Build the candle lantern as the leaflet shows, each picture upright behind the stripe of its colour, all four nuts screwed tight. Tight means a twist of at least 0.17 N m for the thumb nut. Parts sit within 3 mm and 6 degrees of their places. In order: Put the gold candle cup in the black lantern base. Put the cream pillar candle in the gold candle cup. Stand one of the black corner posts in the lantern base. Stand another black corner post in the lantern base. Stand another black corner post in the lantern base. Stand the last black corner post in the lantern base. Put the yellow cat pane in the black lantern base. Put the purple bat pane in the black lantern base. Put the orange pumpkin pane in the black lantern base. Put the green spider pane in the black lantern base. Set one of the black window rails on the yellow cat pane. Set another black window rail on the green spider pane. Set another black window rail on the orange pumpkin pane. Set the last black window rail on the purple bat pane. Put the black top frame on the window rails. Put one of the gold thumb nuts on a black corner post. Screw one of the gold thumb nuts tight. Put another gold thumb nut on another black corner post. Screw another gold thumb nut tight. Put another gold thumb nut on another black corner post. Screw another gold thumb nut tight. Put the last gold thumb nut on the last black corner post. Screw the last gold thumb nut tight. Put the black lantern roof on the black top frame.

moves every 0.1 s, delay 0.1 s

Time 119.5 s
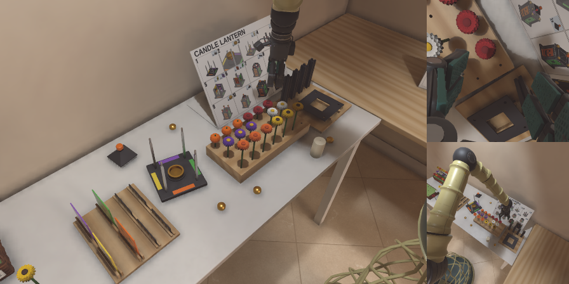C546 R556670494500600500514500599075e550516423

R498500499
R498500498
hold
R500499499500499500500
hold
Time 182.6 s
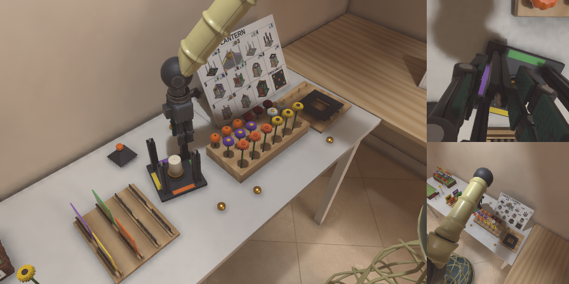C546 R473685436500600500544500410036e555537442

R499460500
R500465500
R500479501500501499500e505485499
R500494500e500495497
hold
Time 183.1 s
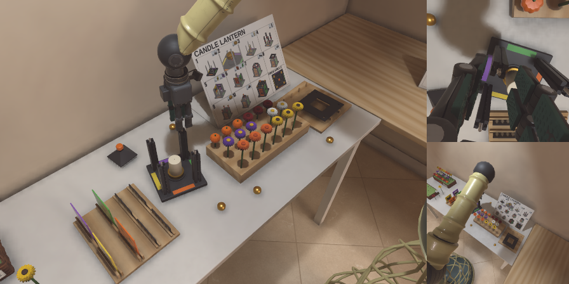C546 R473669436500600500543500410036e559527442

hold
hold
B500500506
B500500517
B500500530
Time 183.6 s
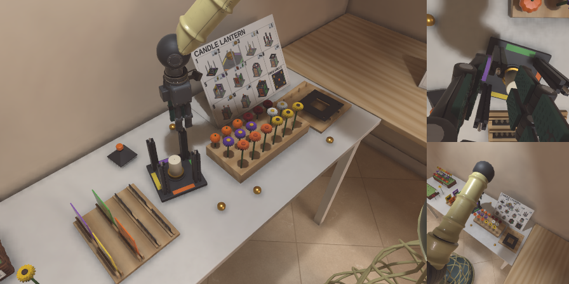C546 R472669434500600500545500410036e556527440

R498500497 B500500541
B500500551
R499499498500499500500 B500500560
B500500567
B500500573
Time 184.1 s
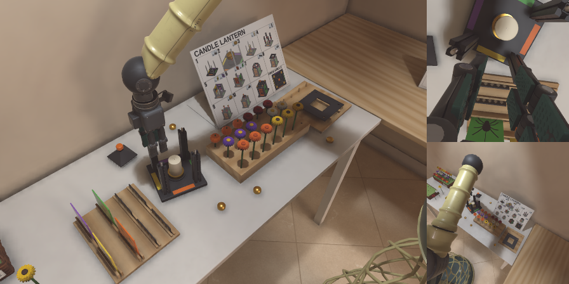C546 R451669401500600500561500421036e531528422

B500500576
R500500498 B500500577
B500500575
B500500573
B500500568
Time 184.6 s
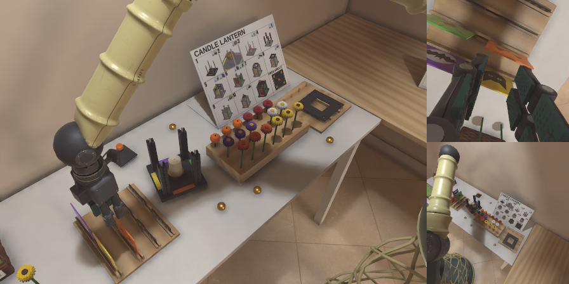C546 R433669345500600500581500441036e504528387

B500500560
R500499501 B500500552
R500499502 B500500542
B500500530
R501500502 B500500518
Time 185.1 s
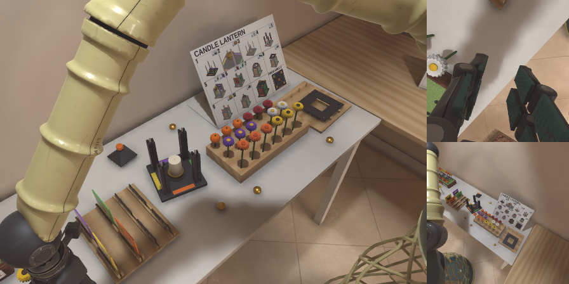C546 R430669304500600500591500458036e493528363

R501500502
R500500502
hold
hold
hold
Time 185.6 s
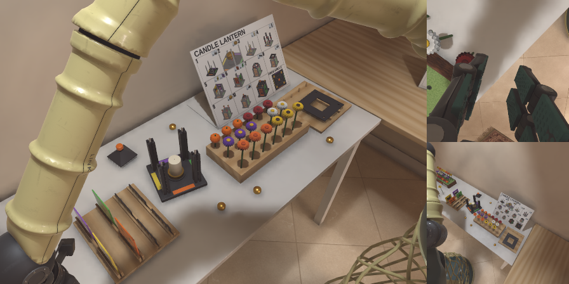C546 R431669301500600500592500460036e492528362

R500502511500491500500
R499504524500482500500
R500506537500473500500
R500508545500466500500e500509544
R500509548500464500500e502510547
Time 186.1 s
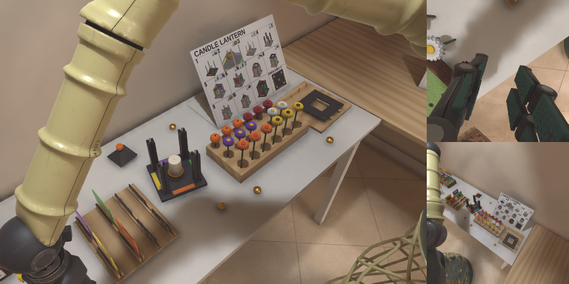C546 R430671313500600500600500491036e492531377

R500509547500463500500e504511547
R499508546500463500500e505513546
R500509546500464500500e507514546
R500507540500470500500e507511537
R500505530500478500500
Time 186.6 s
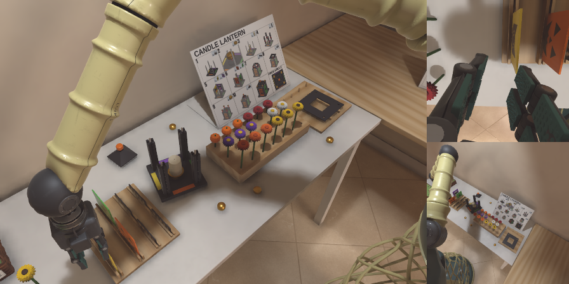C546 R430676338500600500583500556036e494537401

R500502515501488500500
hold
hold
hold
hold
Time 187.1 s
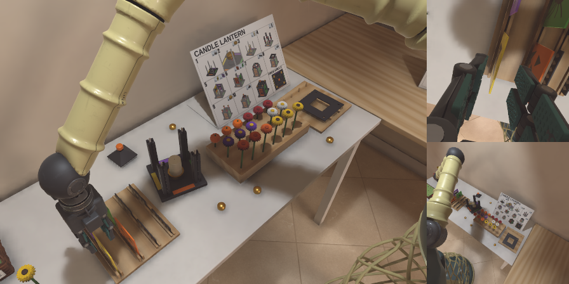C546 R430677344500600500573500568036e495538404

hold
R500500498
hold
hold
hold
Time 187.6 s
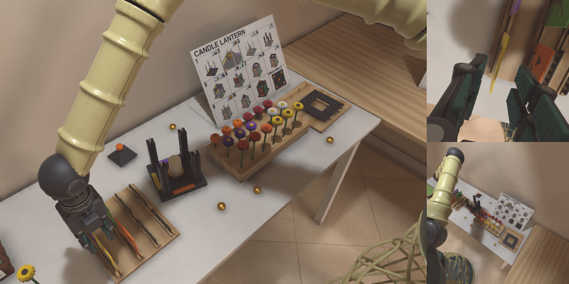C546 R430677344500600500573500568036e495538404

R500515500500500500486
R499529499
R499533499
R499527499
R501515500
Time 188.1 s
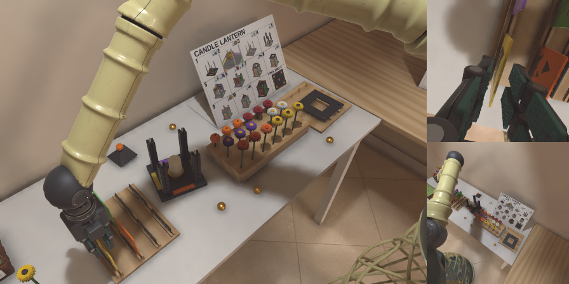C546 R429689344500600500573500568022e492548402

R501504500
hold
R500500499500500500479
hold
hold
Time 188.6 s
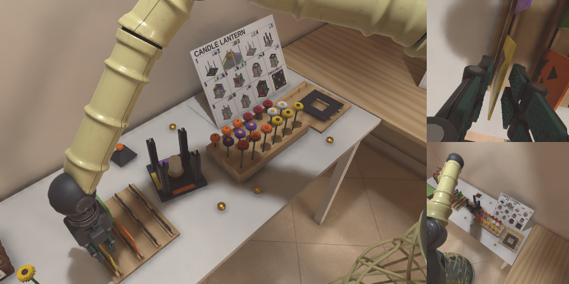C546 R429691344500600500573500568010e492549401

hold
hold
hold
hold
R501490500e501493501
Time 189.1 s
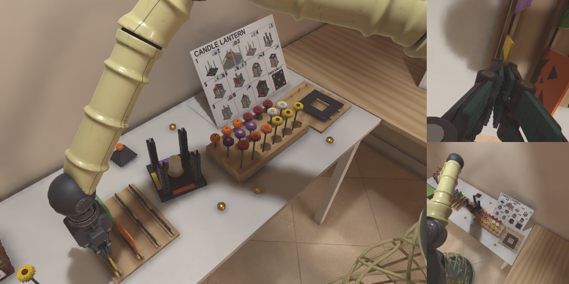C546 R429691344500600500573500568002e492549401

R501481499e503486503
R501475499e504483504
R501474500e505482505
R500475500e505483505
R501479500e504487504
